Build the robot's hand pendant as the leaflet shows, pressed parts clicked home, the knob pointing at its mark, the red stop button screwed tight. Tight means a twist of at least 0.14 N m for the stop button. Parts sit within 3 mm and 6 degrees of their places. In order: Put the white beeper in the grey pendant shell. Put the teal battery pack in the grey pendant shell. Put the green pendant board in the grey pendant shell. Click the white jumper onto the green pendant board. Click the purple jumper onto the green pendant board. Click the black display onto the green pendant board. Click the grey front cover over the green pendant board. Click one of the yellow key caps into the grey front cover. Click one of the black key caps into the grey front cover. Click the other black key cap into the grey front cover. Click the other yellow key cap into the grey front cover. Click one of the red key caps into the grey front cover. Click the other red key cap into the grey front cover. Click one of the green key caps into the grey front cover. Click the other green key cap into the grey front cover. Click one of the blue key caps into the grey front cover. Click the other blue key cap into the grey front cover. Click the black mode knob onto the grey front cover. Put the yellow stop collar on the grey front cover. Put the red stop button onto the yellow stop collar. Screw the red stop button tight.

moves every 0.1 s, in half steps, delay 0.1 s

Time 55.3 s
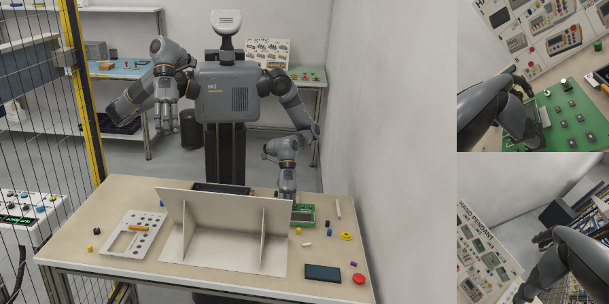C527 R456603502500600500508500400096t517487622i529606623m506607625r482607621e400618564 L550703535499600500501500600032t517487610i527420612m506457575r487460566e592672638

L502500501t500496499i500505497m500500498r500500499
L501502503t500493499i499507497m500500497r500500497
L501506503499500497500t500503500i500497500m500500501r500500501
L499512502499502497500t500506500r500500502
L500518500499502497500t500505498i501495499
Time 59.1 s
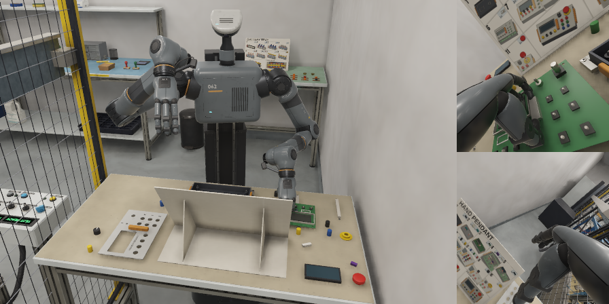C527 R456603502500600500508500400096t517487622i529606623m506607625r482607621e400618564 L551713536504600499504501600023t517482608i526427609m506456565r487459557e592672641

Lt502486496
Lt502485496i499514494r500499499
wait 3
L499498502
L499496502
L499492502
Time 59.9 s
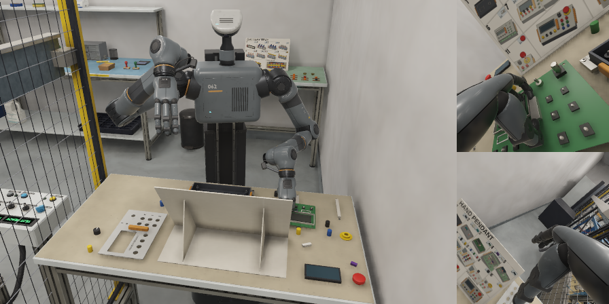C527 R456603502500600500508500400096t517487622i529606623m506607625r482607621e400618564 L551713536504600499504501600023t516481608i526428609m506455564r486457556e592672641

L500490500
L500492500
L500492500
L500492500
hold
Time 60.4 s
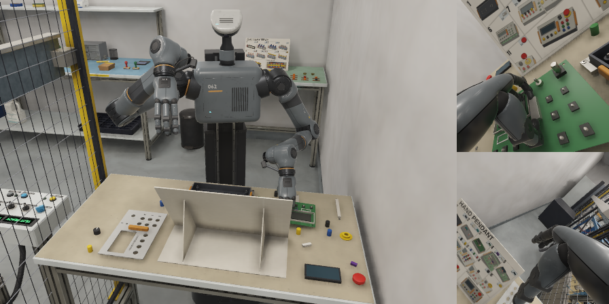C527 R456603502500600500508500400096t517487622i529606623m506607625r482607621e400618564 L551712536504600499504501600023t516481608i526428609m506455564r486457556e592672641

hold
hold
L500492500
L499484502499498497500
L497472501497496497500
L493464501497496497500
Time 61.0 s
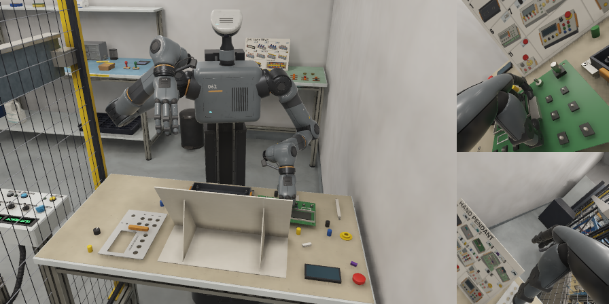C527 R456603502500600500508500400096t517487622i529606623m506607625r482607621e400618564 L551710536504600499503501600023t516481608i526428609m506455564r486457556e592672641

L488464503497498497500e501500487
L479472508498498495500
L469484511
L461494514
L456498516
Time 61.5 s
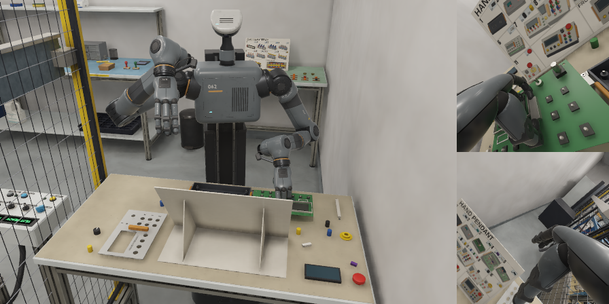C527 R456603502500600500508500400096t517487622i529606623m506607625r482607621e400618564 L547702537508600497500503600023t516481608i526428609m506455564r486457556e591673638

L456500516t504485496i499515494
L458500516
L456498520
L453498519
L451500518
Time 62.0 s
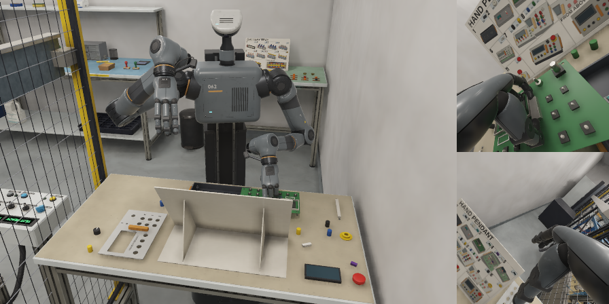C527 R456603502500600500508500400096t517487622i529606623m506607625r482607621e400618564 L535702542508600497500503600023t517481608i526428609m506455564r486457556e585676637

L452500516
L453498517
L451498518
L450500520
L450498520e476508490
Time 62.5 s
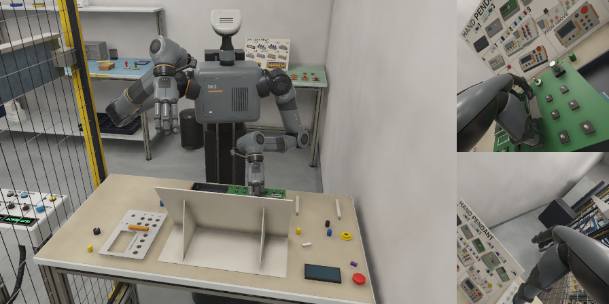C527 R456603502500600500508500400096t517487622i529606623m506607625r482607621e400618564 L522702546508600497500503600023t517481608i526428609m506455564r486457556e578679636

L450498520
L451498518
L453498519
L454498519
L454498519
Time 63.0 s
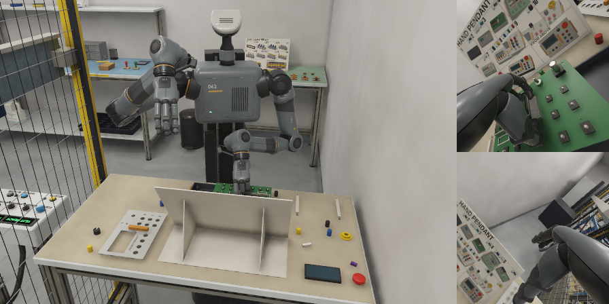C527 R456603502500600500508500400096t517487622i529606623m506607625r482607621e400618564 L509702551508600497500503600023t517481608i526428609m506455564r486457556e570682633

L453496517
L454498515
L454498515
L455500513
L456502516e476502490
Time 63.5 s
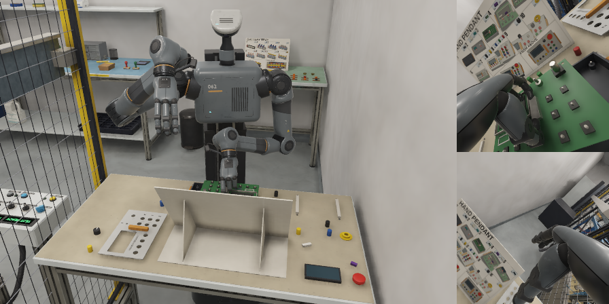C527 R456603502500600500508500400096t517487622i529606623m506607625r482607621e400618564 L496702555508600497500503600023t517481608i526428609m506455564r486457556e561683632

L459506515
L471510511
L481514509
L490514507
L497512503
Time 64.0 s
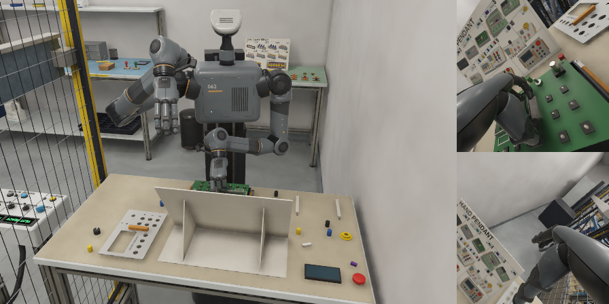C527 R456603502500600500508500400096t517487622i529606623m506607625r482607621e400618564 L487704559508600497500503600023t517481608i526428609m506455564r486457556e556684630

hold
hold
hold
L500500500
L500502500
L502504501500502500500
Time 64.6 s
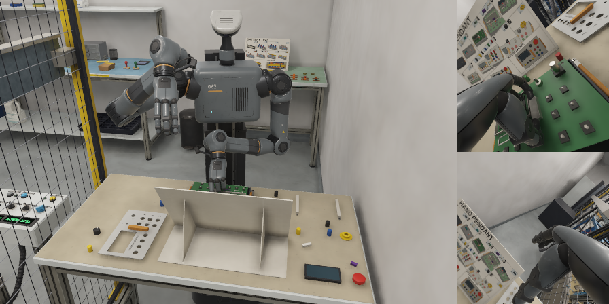C527 R456603502500600500508500400096t517487622i529606623m506607625r482607621e400618564 L486706559508600497501503600023t517481608i526428609m506455564r486457556e556684631

L502506501501504498500
L502506501
L500506500501502498500
L499504502
L499502502
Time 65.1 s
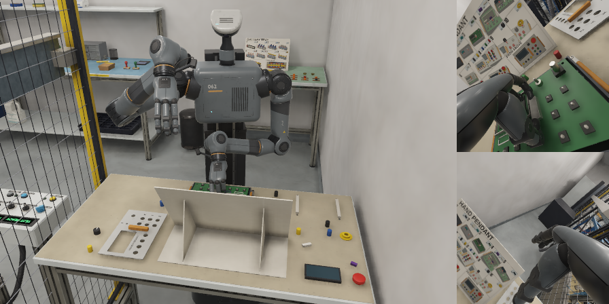C527 R456603502500600500508500400096t517487622i529606623m506607625r482607621e400618564 L487708559509600497503502600023t517481608i526428609m506455564r486457556e557684631

hold
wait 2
L500500500
hold
L500502500
L500504500500502500500
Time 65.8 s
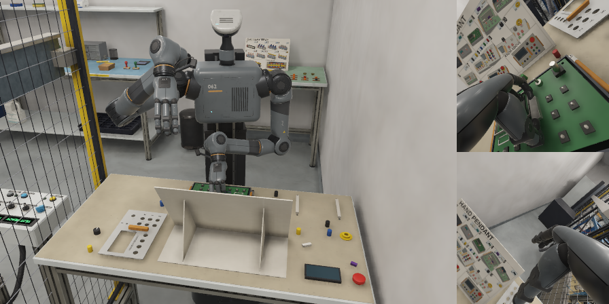C527 R456603502500600500508500400096t517487622i529606623m506607625r482607621e400618564 L486709559509600497503502600023t517481608i526428609m506455564r486457556e557684631

L500506500
L502506501
L501506503
L499504502
L499504502
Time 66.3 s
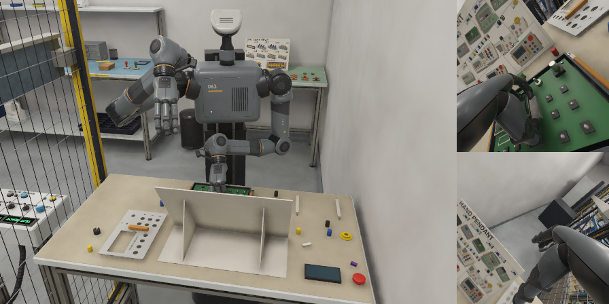C527 R456603502500600500508500400096t517487622i529606623m506607625r482607621e400618564 L487711559509600497504502600023t517481608i526428609m506455564r486457556e558684631

L499504502
L500502500
L500502500
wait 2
L500504500
L500508500
L499510502
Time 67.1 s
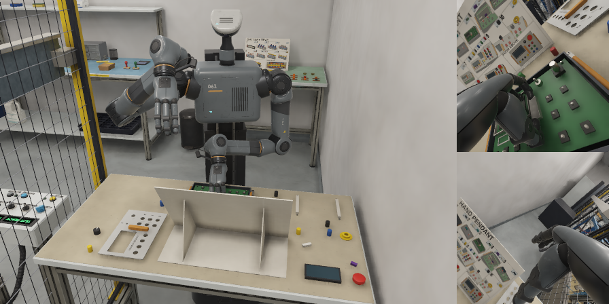C527 R456603502500600500508500400096t517487622i529606623m506607625r482607621e400618564 L486711559509600497504503600023t517481608i526428609m506455564r486457556e558683631

L499512502
L499516502
L499520502
hold
Lt502485497i499515495
hold
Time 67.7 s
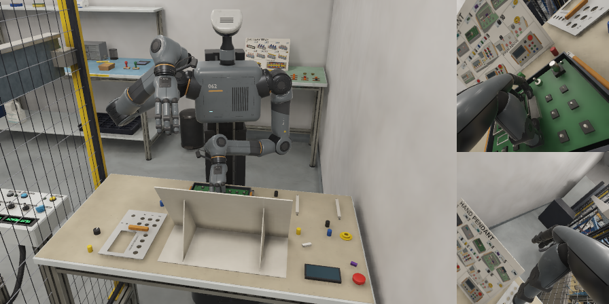C527 R457603503500600500508500400096t517487622i529606623m506607625r482607621e400618564 L486712559508600497503503600024t517481607i526427608m506455564r486457556e558683632

hold
L500512500
L500508500t501489498i499511497
L500506500t501496499i500504499
Lt500501500i500499500
Lt500502500i500499500
Lt500503500i500498500
Lt500503501i500498501
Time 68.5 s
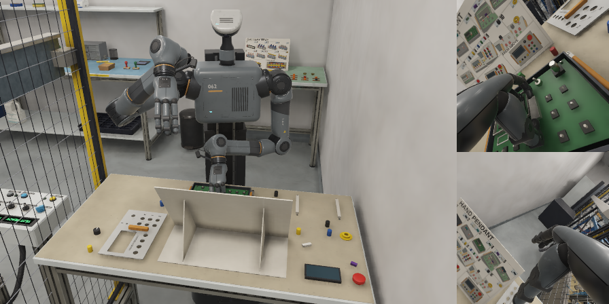C527 R456603502500600500508500400096t517487622i529606623m506607625r482607621e400618564 L486712559509600497504503600026t516482607i527426608m506455564r486457556e558684632

Lt500506505i500494505m500500502r500501502
L502506501501500498500t501507506i501492506m500501505r500501505
Lt501508506i501491506m500502507r500503506
Lt501509504m500501507r500502506
Lt501510504i501493503m500500506r500501505
L501510503r500500504
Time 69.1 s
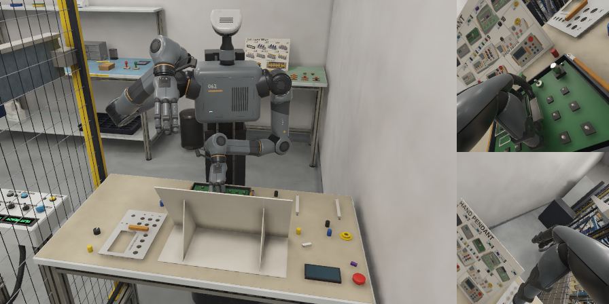C527 R456603503500600500508500400096t517487622i529606623m506607625r482607621e400618564 L486710559508600497504503600030t517486611i527420613m506457571r487460563e558683631

L503500503t501509503i501494502
L501488503t501508502m500500501
L502472501t500502499i500501499
L500454500t499493499i499506500e490500487
L499448502t499487498i499511499m500500497r500500498
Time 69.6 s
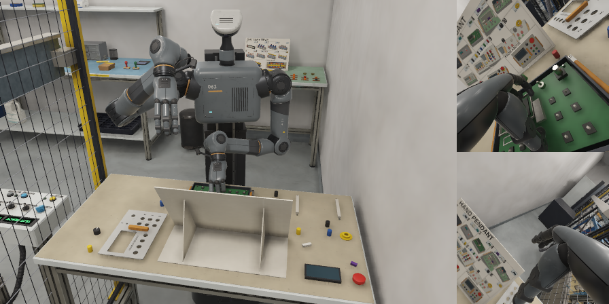C527 R456603502500600500508500400096t517487622i529606623m506607625r482607621e400618564 L486707560509600498504502600042t518494614i527415615m506456575r487460566e557684631

L499466502t500496500i500503500m500499500r500499500
L500488500t500496499i500504499m500500499r500499499
Lt501494499i500505498m500500497r500500497
Li499507498r500500497
L503500499t500505500i501495500m500500502r500500502
